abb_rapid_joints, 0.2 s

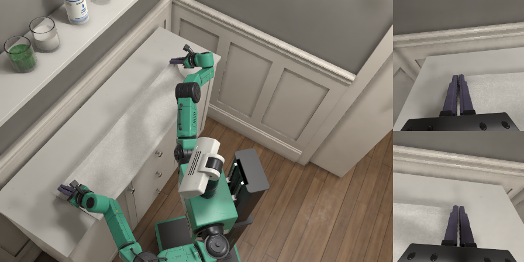R joints 13 125 -135 71 89 70 -116, -2 -791 100, 57 -59 -57, -70 -71 3, 3. L joints 96 9 -101 86 46 -35 -119, 591 -200 100, 61 -62 -50, -71 -70 0, 4. Torso joints 625. Camera 333 463 1517, -21 -49 -85, -96 25 9
T_ROB_R: MoveAbsJ [13.0,124.6,-134.9,71.3,89.0,69.8,-116.0], vmax, fine, tool0;
T_ROB_R: g_MoveTo 3.4;
T_ROB_L: MoveAbsJ [95.7,8.8,-101.1,86.1,45.8,-34.7,-118.6], vmax, fine, tool0;
T_ROB_L: g_MoveTo 3.9;
Set_torso [624.9];

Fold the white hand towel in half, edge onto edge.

T_ROB_R: MoveAbsJ [13.1,124.6,-135.0,71.2,89.1,69.5,-116.1], vmax, fine, tool0;
T_ROB_R: g_MoveTo 0.2;
T_ROB_L: MoveAbsJ [95.7,8.9,-101.1,85.8,45.5,-35.0,-118.5], vmax, fine, tool0;
T_ROB_L: g_MoveTo 1.4;
